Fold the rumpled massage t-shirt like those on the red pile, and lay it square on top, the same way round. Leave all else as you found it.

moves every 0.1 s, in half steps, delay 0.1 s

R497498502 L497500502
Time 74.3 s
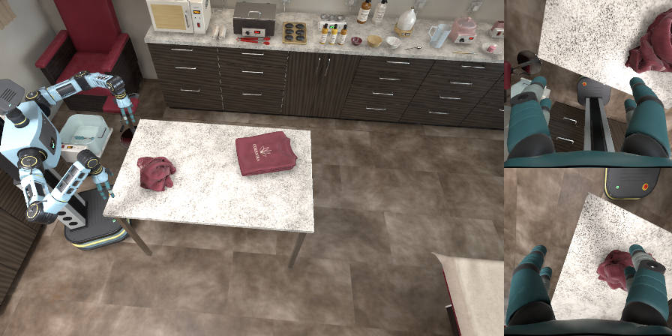C556 R324824441499600499469501595112t519434631i519566631m481566631r481434631e274801393 L324822562499600500531500405112t519566631i519434631m481434631r481566631e261793599

R506482503501504495500
R522454506502510487500e515484510 Le499500498
R536430507504514479500e518472515
R542418508504516475500e521468516
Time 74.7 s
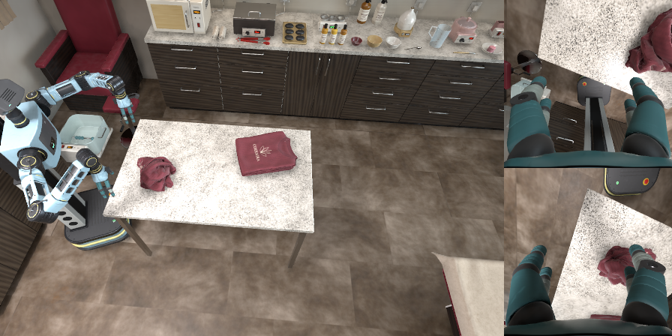C556 R326820441503600499472502596112t519434631i519566631m481566631r481434631e275800394 L324822562499600500531500405112t519566631i519434631m481434631r481566631e261793599

R543414507505518472500e522468517
R546414508505518472500e523470519
R548414507505518472500e525468523
R548414507505518472500e527468526
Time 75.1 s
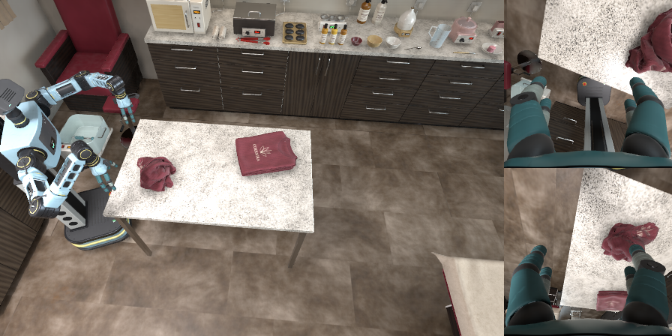C556 R336804442520598501484502599112t519434631i519566631m481566631r481434631e279793398 L324822562499600500531500405112t519566631i519434631m481434631r481566631e261793599

R548416507505518472500e528470528
R548416507505518472500e526468529
R538434506503514477500e521476525
R524458505
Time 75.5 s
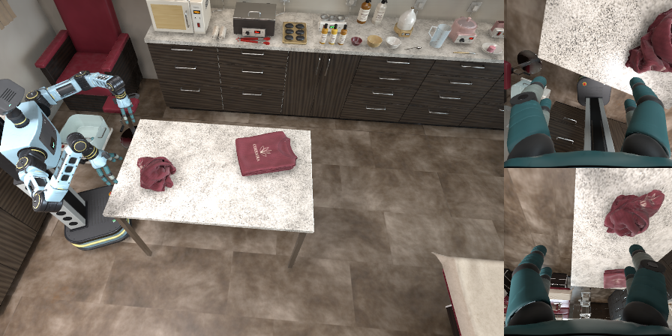C556 R344790443534594501494501600112t519434631i519566631m481566631r481434631e284788402 L324822562499600500531500405112t519566631i519434631m481434631r481566631e261793599

hold
hold
hold
hold
hold
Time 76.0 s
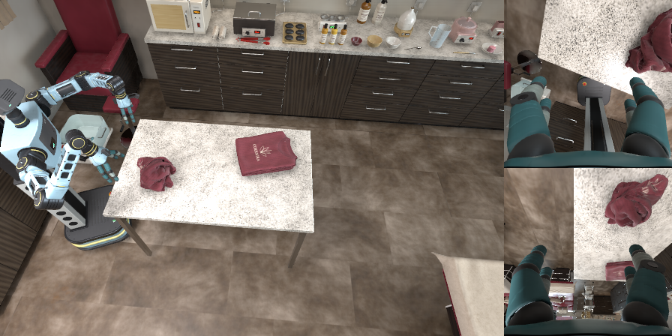C556 R346788443536593500496501600112t519434631i519566631m481566631r481434631e284787403 L324822562499600500531500405112t519566631i519434631m481434631r481566631e261793599

hold
R495498503
hold
hold
R495498503
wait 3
B501500495
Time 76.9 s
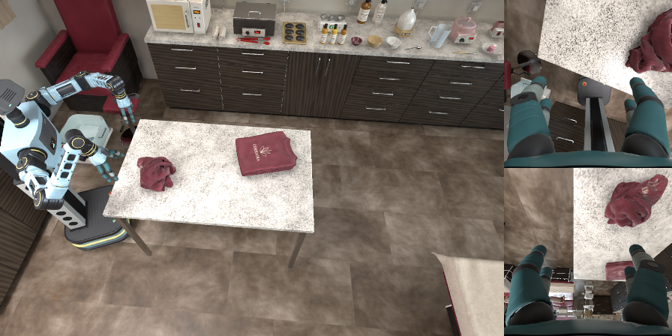C556 R346788444536593500496501600112t519434631i519566631m481566631r481434631e284787403 L324822562499600500531500405112t519566631i519434631m481434631r481566631e261793599

B504501483
B508502467
B511502452
R500500500 L500500500 B514502441
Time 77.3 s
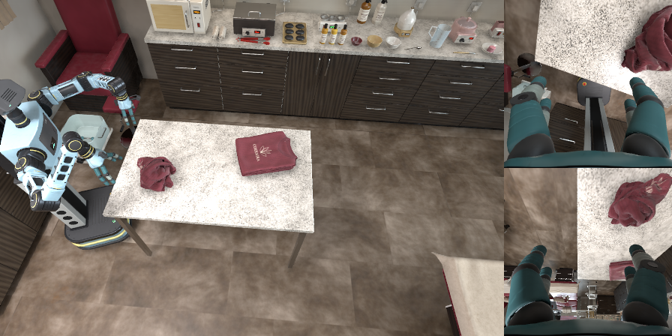C556 R344788438537593498501501600112t519434631i519566631m481566631r481434631e281787400 L328822557499600500526500404112t519566631i519434631m481434631r481566631e267793597

B515503434
B516503431
B515502434
B513502441
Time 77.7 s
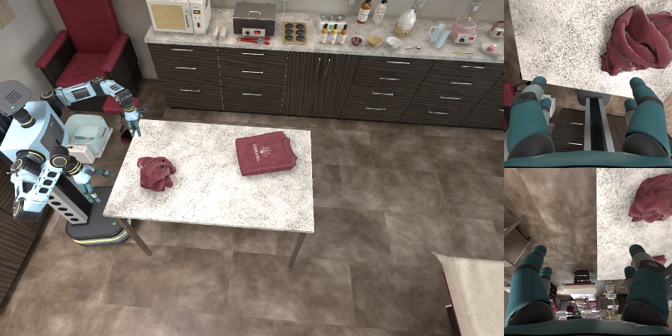C556 R335788415535593492520501598112t519434631i519566631m481566631r481434631e265787390 L343822535499600500507500400112t519566631i519434631m481434631r481566631e289793586

L497498502 B511502452
B508502466
B504501483
hold
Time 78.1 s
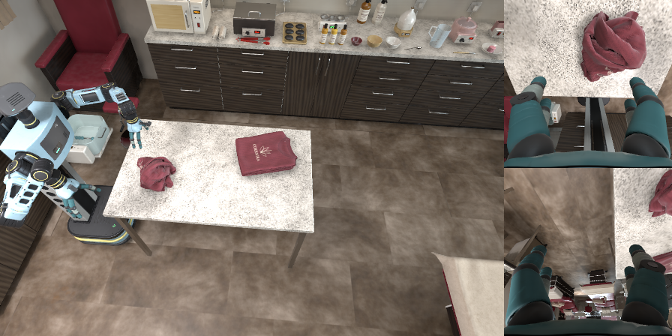C556 R324788398534593487534501594112t519434631i519566631m481566631r481434631e252787384 L351822515499600501492501400112t519566631i519434631m481434631r481566631e306793574

hold
hold
hold
hold
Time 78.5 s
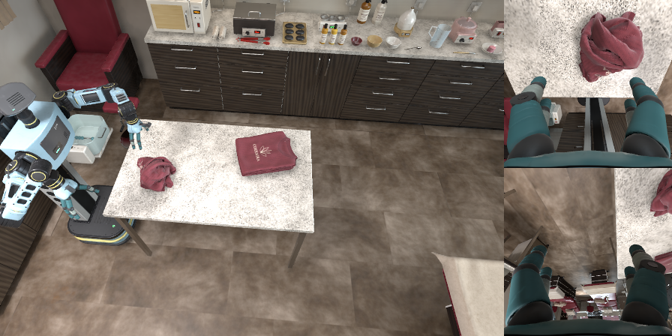C556 R324788398534593486534501594112t519434631i519566631m481566631r481434631e252787384 L350822516499600500492500400112t519566631i519434631m481434631r481566631e306793574

hold
hold
L491522505500512500500e499500510
L486548504500526500500e495498524
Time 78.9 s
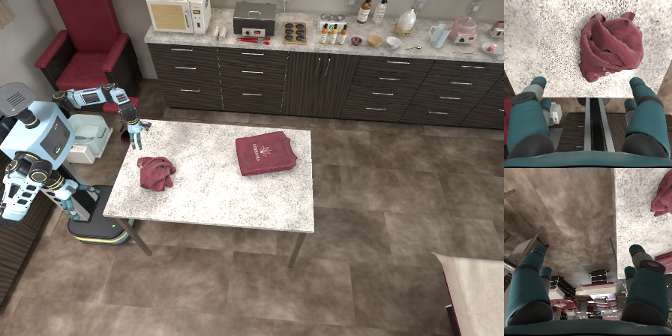C556 R324788398534593486534501594112t519434631i519566631m481566631r481434631e252787384 L350822515499600501492500400112t519566631i519434631m481434631r481566631e306793574

L482568506500536500500e495504531
L481572507500538500500e497516527
L479574508498540501500e497528527
L478576506498540501500
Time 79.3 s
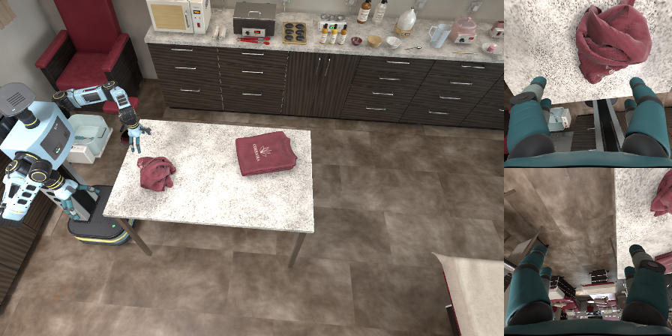C556 R324788398534593486534501594112t519434631i519566631m481566631r481434631e252787384 L348831516499600501475501403112t519566631i519434631m481434631r481566631e305793578

L480574505498540501500
L480574502500540500500
L480574502500538500500
L480574502500538500500
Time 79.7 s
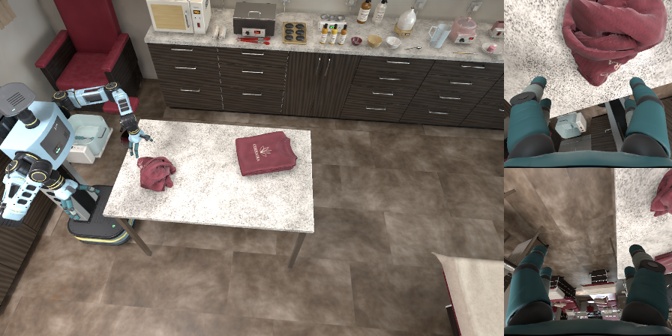C556 R324788398534593486534501594112t519434631i519566631m481566631r481434631e252787384 L345846516499600501451501413112t519566631i519434631m481434631r481566631e305800582

L480574505500538500500
L480574505498540501500
L481572507498540501500
L478572506498540501500
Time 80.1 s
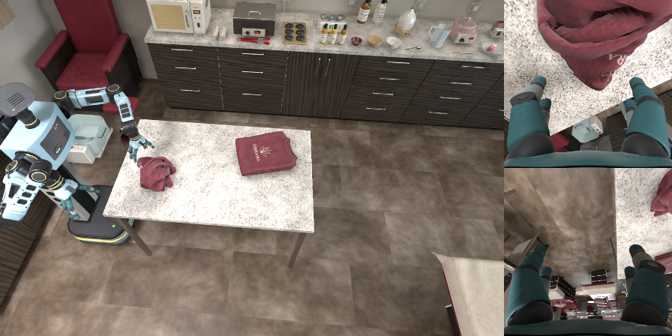C556 R324788398534593486534501594112t519434631i519566631m481566631r481434631e252787384 L341858516499600501432500426112t519566631i519434631m481434631r481566631e304806585

L478572506499540498500
L480570505499538498500
L486550504500526500500
hold
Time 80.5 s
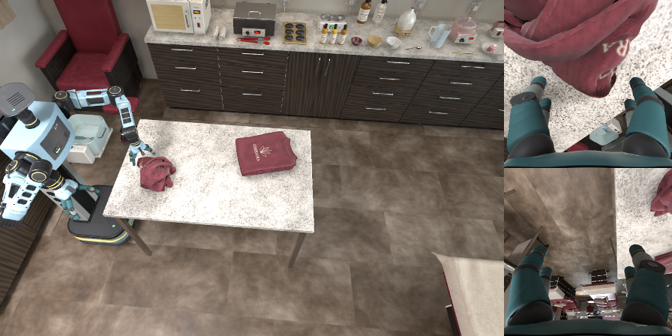C556 R324788398534593486534501594112t519434631i519566631m481566631r481434631e252787384 L338870516500600501418500443112t519566631i519434631m481434631r481566631e303811586

L497508502
hold
hold
hold
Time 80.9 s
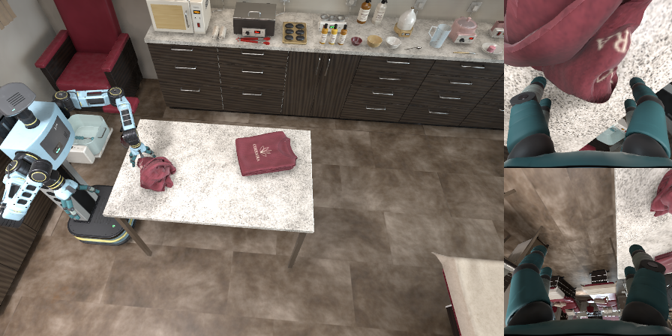C556 R324788398534593486534501594112t519434631i519566631m481566631r481434631e252787384 L337872516499600501416500446112t519566631i519434631m481434631r481566631e303811586

hold
hold
L498496504
hold
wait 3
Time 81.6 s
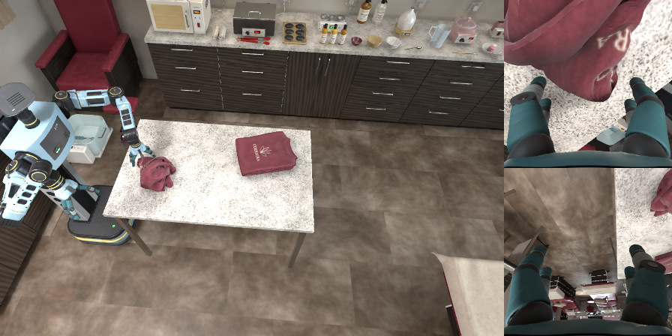C556 R324788398534593486534501594112t519434631i519566631m481566631r481434631e252787384 L337872517499600501416500446112t519566631i519434631m481434631r481566631e303811586

L497502502
L497506502
L498512504
L499514503
L499514503
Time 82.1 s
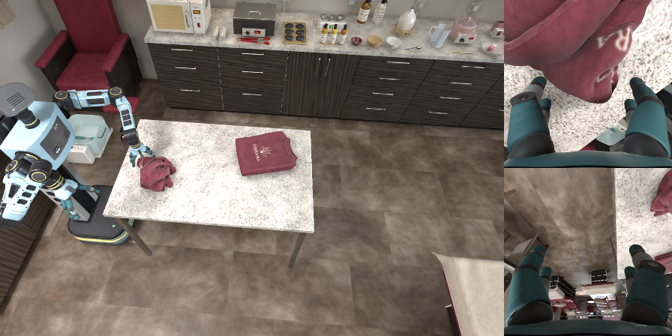C556 R324788398534593486534501594112t519434631i519566631m481566631r481434631e252787384 L337874517499600501416500446112t519566631i519434631m481434631r481566631e302812586

L498514501
L498514501
L497514499
L498514501
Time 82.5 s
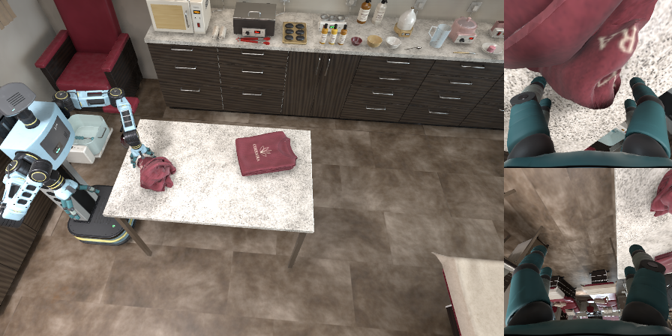C556 R324788398534593486534501594112t519434631i519566631m481566631r481434631e252787384 L337876517499600501416500446112t519566631i519434631m481434631r481566631e302813586

L497514502
L498514504
L498512504
L499512503
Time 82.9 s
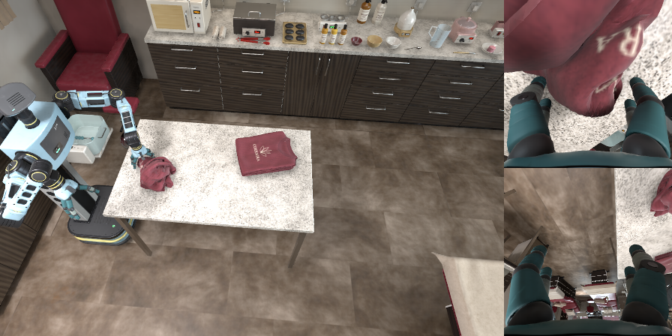C556 R324788398534593486534501594112t519434631i519566631m481566631r481434631e252787384 L337878517499600501416500446112t519566631i519434631m481434631r481566631e302813586

L499514503
L498514501
L498514501
L497514502
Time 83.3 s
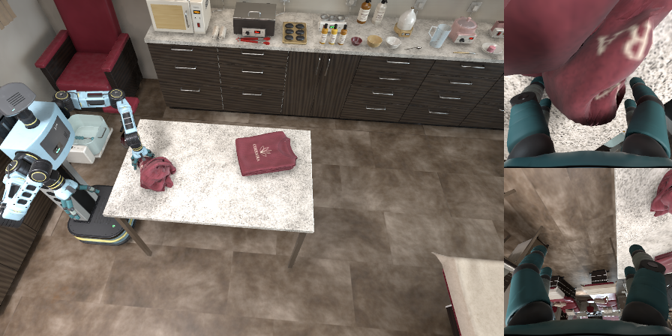C556 R324788398534593486534501594112t519434631i519566631m481566631r481434631e252787384 L337881517499600501416500446112t519566631i519434631m481434631r481566631e302815585

L497514502
L497514502
L498514501
L498514501
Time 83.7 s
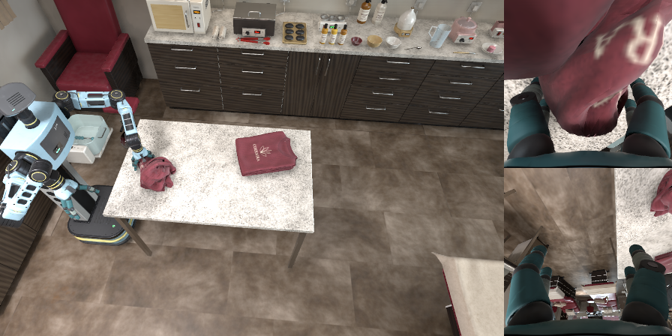C556 R324788398534593486534501594112t519434631i519566631m481566631r481434631e252787384 L337884517499600501416500446112t519566631i519434631m481434631r481566631e302816585

L498514501
L497510502
hold
L499500503
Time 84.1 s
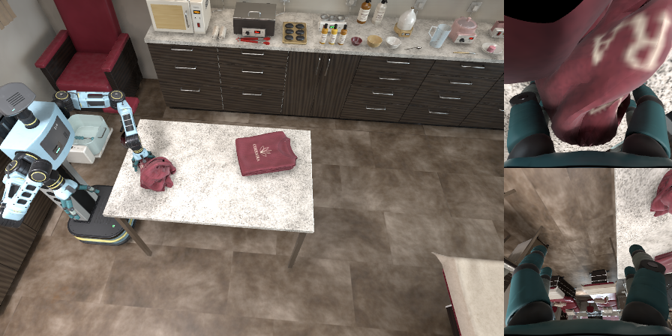C556 R324788398534593486534501594112t519434631i519566631m481566631r481434631e252787384 L337885517500600501416500446112t519566631i519433631m481433631r481566631e302816585

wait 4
Li500501500
Lt500495500i500506500m500505500r500495500
hold
Lt500495500i500506500m500505500r500495500
L497502502t500497500
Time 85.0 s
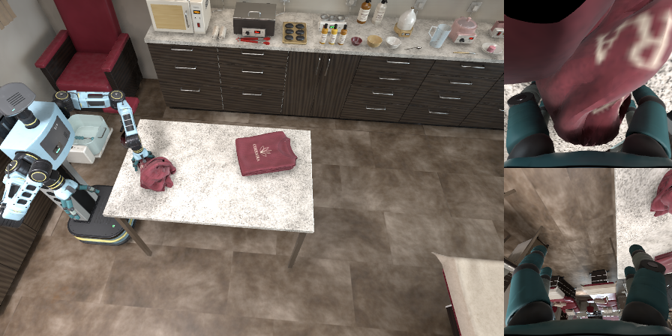C556 R324788398534593486534501594112t519434631i519566631m481566631r481434631e252787384 L337885517499600501416500446107t519562631i519438631m481438631r481562631e302816585

Lt500491502i500514503m500514503r500486503
Lt500482503i500528504m500528504r500472504
Lt500480503i500530503m500530503r500470503
Lt500490501i500516501m500516501r500484501
Lt500491499i500516499m500516499r500483499
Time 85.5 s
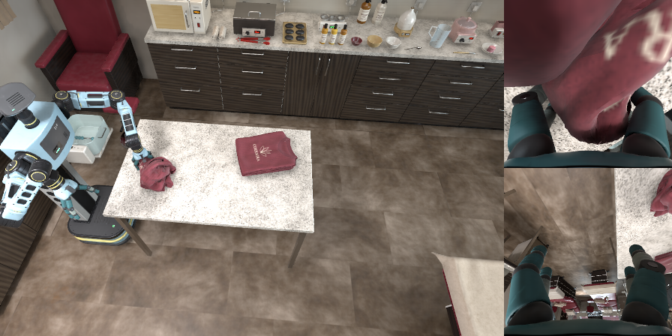C556 R324788398534593486534501594112t519434631i519566631m481566631r481434631e252787384 L337884517500600501416500446071t519545634i519458634m481457634r481545634e302816585

L499506503t500488497i500520496m500520496r500478496
L498504501t500481496i500528493m500528493r500470493
L498502501t500478494i500531490m500530490r500469490
Li500521492m500519492r500480492
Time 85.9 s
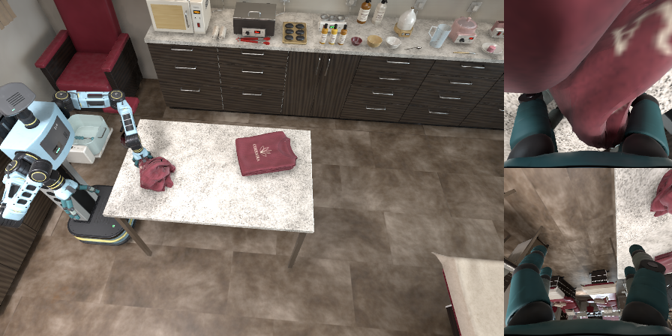C556 R324788398534593486534501594112t519434631i519566631m481566631r481434631e252788384 L337884517499600502416500446037t519530631i519477630m481478630r481522630e302816585

Lt500498499i500501499m500500499r500500499
Lt500513503i500481505m500480505r500519505
Lt500517504i500474506m500474506r500525506
Lt500514503i500477504r500521504
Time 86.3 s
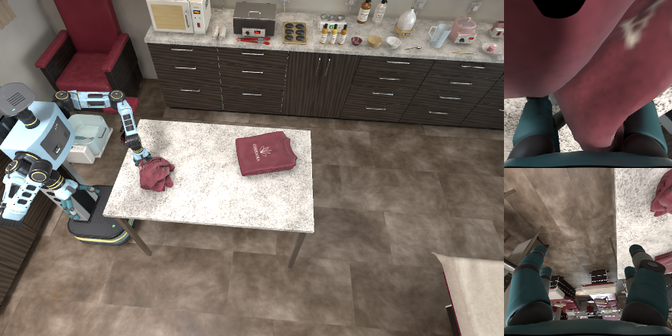C556 R324788398534593486534501594112t519434631i519566631m481566631r481434631e252787384 L337884517499600501416500446031t519527630i519480629m481480629r481520629e302816585

Lt500507501i500487501m500488501
Li500493500
hold
Lt500495500i500505500m500505500r500495500
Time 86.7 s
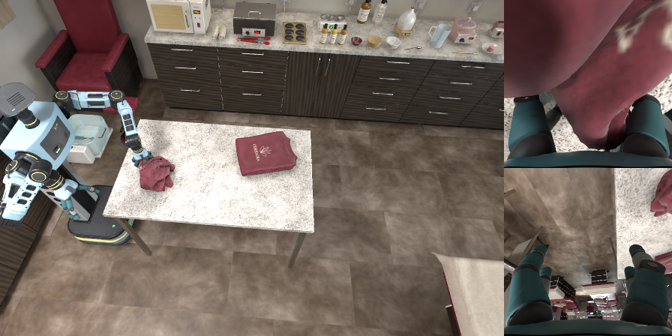C556 R324788398534593486534501594112t519434631i519566631m481566631r481434631e252787384 L337884517499600501416500446059t519537631i519462631m481463631r481537631e302816585

L497502502i500505500m500505500r500495500
hold
L498504504t500495500i500505500m500504500r500496500
L499504503t500491498i500512498m500512498r500488498
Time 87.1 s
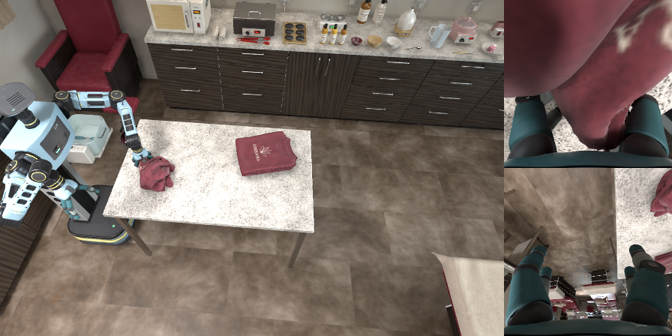C556 R324788398534593486534501594112t519434631i519566631m481566631r481434631e252787384 L337884516499600501416500446051t519534632i519467631m481468631r481532631e302816585

Lt500483496i500525494m500524494r500476494
Lt500476492i500536486m500534486r500465486
Lt500478493i500533487m500531487r500469487
Lt500485496i500520492m500519492r500481492
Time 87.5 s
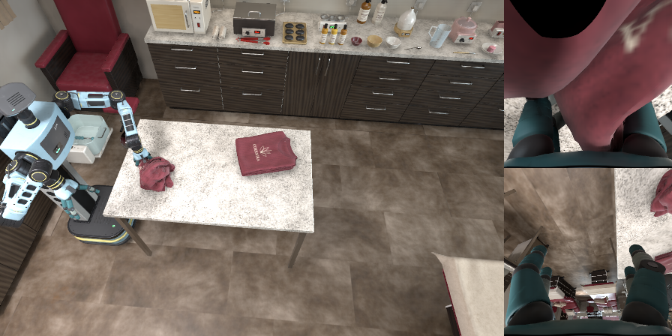C556 R324788398534593486534501594112t519434631i519566631m481566631r481434631e252788384 L337885517499600501416500446006t519514626i519492625m481491625r481509626e302816585

Lt500494500i500507499m500510498r500490498
Lt500497501i500502501m500504500r500495500
L499502503t500499501i500500502m500502501r500498501
L499504503t500500501i500499502m500500501r500500501
Li500498501m500499501r500501501
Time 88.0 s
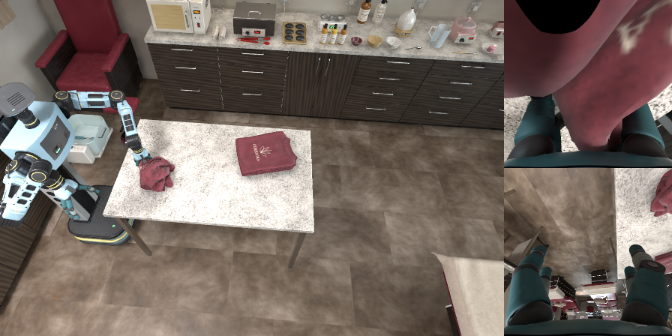C556 R324788398534593486534501594112t519434631i519566631m481566631r481434631e252787384 L337885517499600501416500446008t519514629i519489628m481490628r481510628e302816585

Lt500501501i500498501m500498501r500502501
Li500497501m500498501r500502501
Lt500499501i500502500m500502500r500498500
Lt500495499i500508497m500509497r500492497
L497502502t500492497i500512495m500513495r500488495
L499502503500500500500t500493498i500511496m500511496r500489496
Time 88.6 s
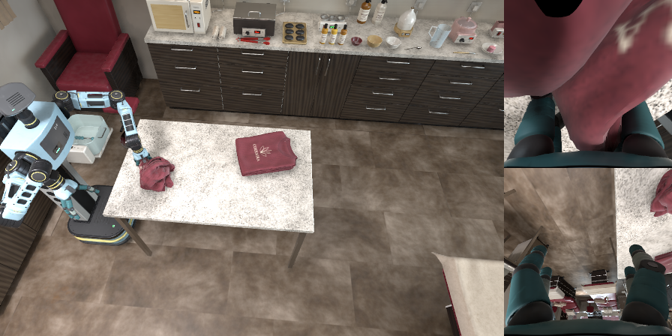C556 R324788398534593486534501594112t519434631i519566631m481566631r481434631e252788384 L337885516499600501416500446007t519513629i519490628m481490629r481510629e302816585

L499502503t500488496i500517493m500517492r500483492
Lt500483492i500524486m500525485r500475485
Lt500482492i500525486m500526485r500474485
Lt500482491i500525485r500474484
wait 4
R501510509501490497500 L501476509496500498500
R503522517503478494500 L504450514494498494500
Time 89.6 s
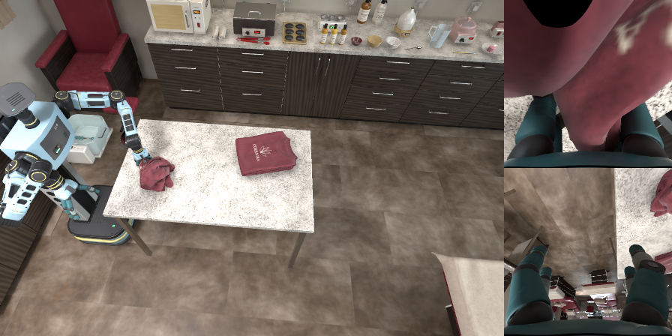C556 R324788398534593486534501594112t519434631i519566631m481566631r481434631e252787384 L337885516499600501416500446004t519511629i519491628m481491629r481509629e302816585

R504530523504470491500 L506426515492496493500
R503532526506466490500 L508416514492496493500
R505532525506466490500 L508416514490496494500
R507534524506466490500 L509416516490496494500
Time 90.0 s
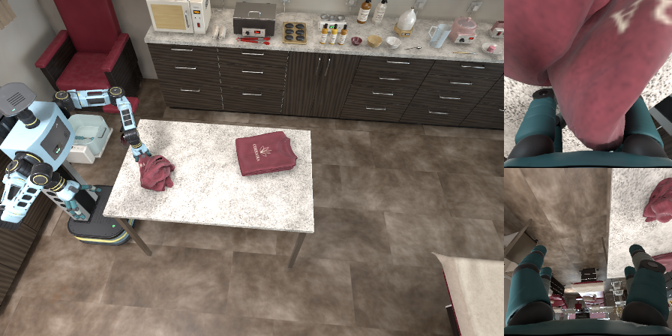C556 R326793401540592494518498598112t519434631i519566631m481566631r481434631e247791382 L338873519503600496417501445004t519511629i519491628m481491629r481509629e301811591

R507534524506466490500 L509418516490496494500
R507534524506464490500 L509418516489496493500
R505534525506464490500 L509416516490496494500
R504534523506466490500 L507416517489496493500
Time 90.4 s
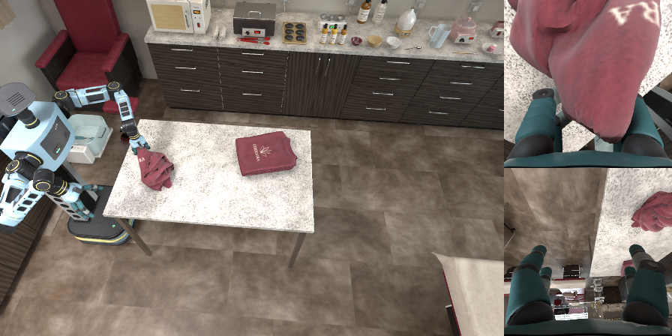C556 R328799405545589506498495600112t519434631i519566631m481566631r481434631e242794380 L340859521507599490418500443004t518511629i519491628m481491629r481509629e299806596

R505534525506466490500 L509416520486496487500
R506534522506466490500 L511418526480494482500
R507534524506466490500 L514420529476494479500
R505532525504466491500 L517420529474494476500
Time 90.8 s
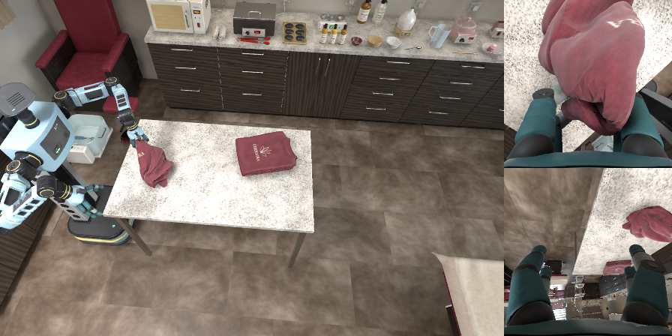C556 R329805409548586518478492597112t519434631i519566631m481566631r481434631e238796379 L343845524515597482420502440004t518511629i519491628m481491629r481509629e295803603

R508532526504466491500 L518422531474494476500
R507534524506466490500 L516422532474492476500m500526484
R507534524506466490500 L515422530473492477500
R506534522506466490500 L515422530473492477500
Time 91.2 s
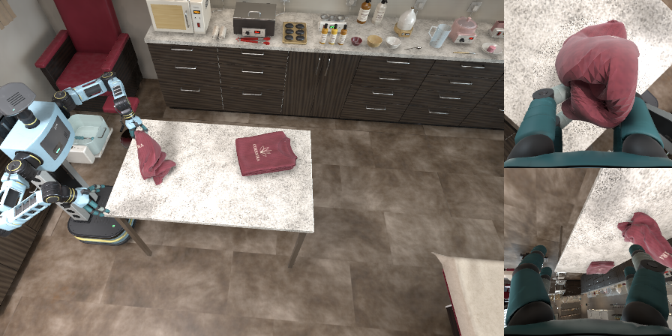C556 R330810413548583528461492592112t519434631i519566631m481566631r481434631e237797379 L346833528528591470422503438004t518511629i519491629m481491629r481509629e290801609

R507532524506466490500 L515422530473494477500
R509534523506466490500 L515422530474494476500
R509536523506466490500 L515424530474492476500
R509536523506466490500 L515424530474492476500
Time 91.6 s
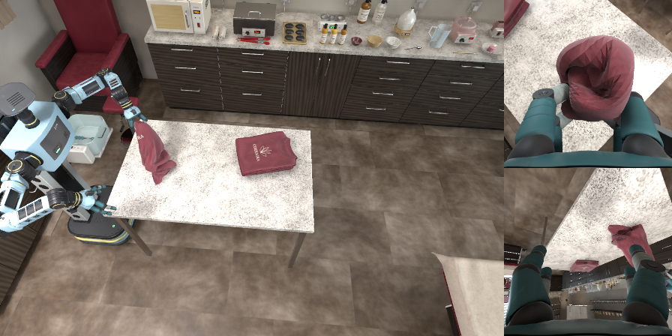C556 R332817418545579542441492580112t519434631i519566631m481566631r481434631e237799379 L349818533542580457425504433004t518511629i519491629m481491629r481509629e282800618

R509534523506468490500 L515422530473492477500
R507534524504468491500 L514422529472494475500
R509534523504466491500 L516422528473494474500i500526485
R509534523504466491500 L517424529473492474500e467492519
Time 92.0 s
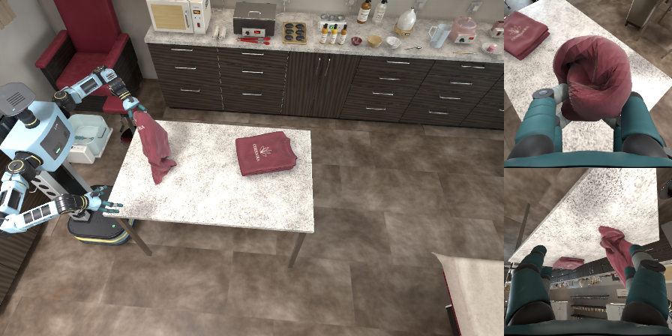C556 R334823422540575552426493567112t519434631i519566631m481566631r481434631e239800379 L352805537554566448429503430004t518511629i519490629m481491629r481509629e276800622

R509534520506466490500 L520424530474492476500e469490518
R508534521505466488500 L517424529473492474500
R508534521505466488500 L514424529473492474500
R507536524506468490500 L513422527473492474500
